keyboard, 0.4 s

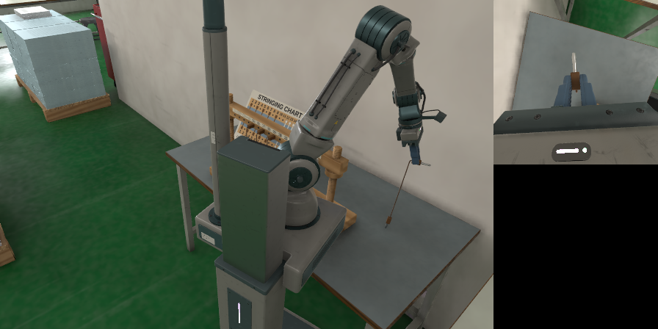R 558 637 996, 30 94 -17, -50 0 -86, 13. Base. Camera 977, 0 55 83, 100 0 0

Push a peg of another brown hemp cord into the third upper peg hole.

> a33 s22 q3 x13
